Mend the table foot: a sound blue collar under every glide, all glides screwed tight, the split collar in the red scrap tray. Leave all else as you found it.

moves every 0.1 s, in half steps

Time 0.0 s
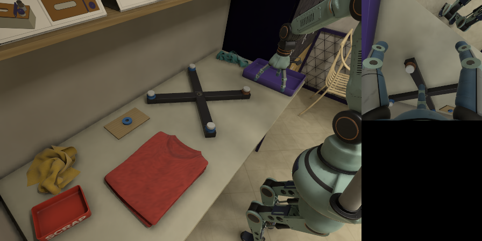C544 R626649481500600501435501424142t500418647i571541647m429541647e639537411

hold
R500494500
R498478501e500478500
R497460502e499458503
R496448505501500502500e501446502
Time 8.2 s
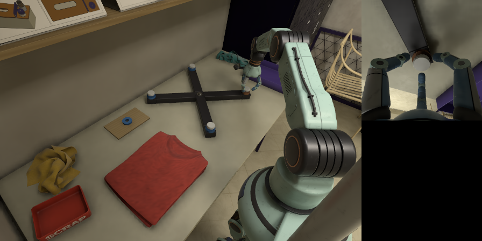C544 R604674499500600500570500572052t500466646i529517646m471517646e595576420

R500506500500496500500t500511500i491495501m509495501
Rt500510501i491495501m509495501
R500498500500498500500t500511500i490494500m510494500
Rt500503499i495497498m505497498
Rt500510495i486492493m514492493
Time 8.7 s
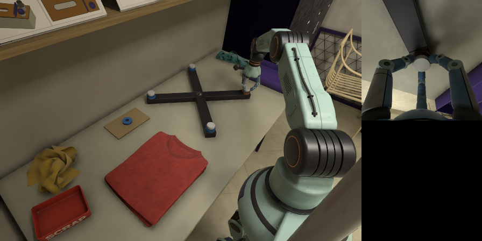C544 R604674499500600500568500573036t500474647i522513647m477513647e595577420

Rt500517491i478487486m523487486
Rt500519491i476486485m525486485
Ri476487486
Rm524487486
hold
R500496500
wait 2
R500496500500478500500
R500496500500452500500
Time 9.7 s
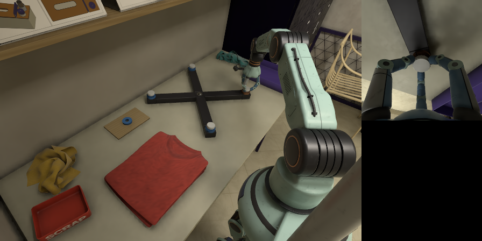C544 R604674499500600500560500580034t500475646i519514646m477510646e595577420

R500496500500428500500
R502496499501410502500i481483488m528491486
R502494499501402502500i484479488m530495486
R503494501502398499500i486477488m531497486
R501496502502396499500
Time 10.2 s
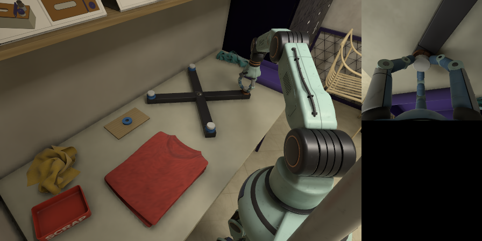C544 R604674499500600500489500599033t500475646i521514646m478510646e595577420

R498496501501398502500i479481486m527494487
R497496499500400500500i476482485m524492487
R496496498500400500500
R496496498500400500500
R496496498500400500500
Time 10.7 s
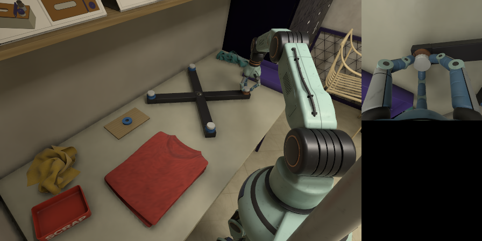C544 R604674499500600500413500549033t500475646i523512646m480511646e595577420

R498496497500398500500
R498496497501398502500
R499496498501400502500
R501496497500400500500
R501496497500400500500
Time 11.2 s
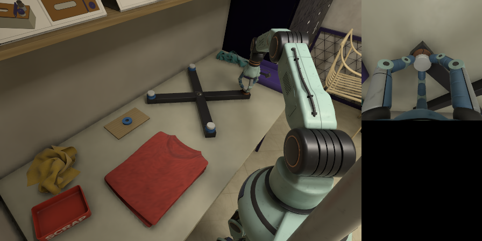C544 R604674499500600500409500459033t500475646i523513646m480511646e595577420

R501496497500400500500
R501496497501400502500
R502496499501406502500
R502496499500442500500
R503496501500478500500
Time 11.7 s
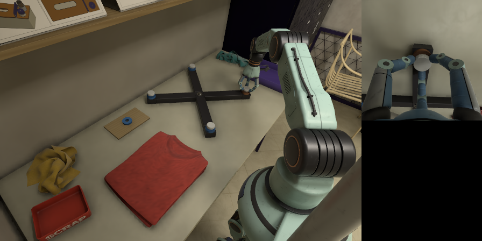C544 R603674499500600500469500405033t500475646i523513646m480512646e594577420

hold
hold
R503496501500506500500t500513494i481486490m518493491
R503496501500520500500t500505499i493495498m506498498
R503496501500556500500t500499500i501501500m499500500
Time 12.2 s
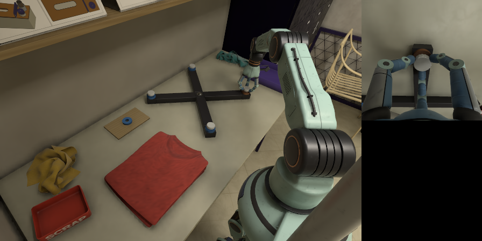C544 R604674499500600500459500409035t500475646i524513647m480512646e594577420

R503496498500592500500t500497500i502501500m497501500
R502498499500610500500t500495500i504502500m496502500
R500500500500612500500t500491500i505504499m491504499
R500502500499612498500t500493501i504503500m491504500
R500500500499612498500t500497500m495503500
